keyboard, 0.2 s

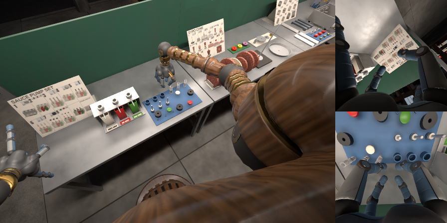R -17 817 745, 0 100 0, -96 0 29, 40, tips 0 -30 179, 30 0 179, 0 30 179, -30 0 179. L -640 691 191, -38 66 65, -87 0 -50, 57, tips 0 39 179, 146 0 158, 0 -38 179, -145 0 158. Base. Camera 1773, 0 86 52, 100 0 0

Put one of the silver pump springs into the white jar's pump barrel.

R> d27 f10 w14 q2
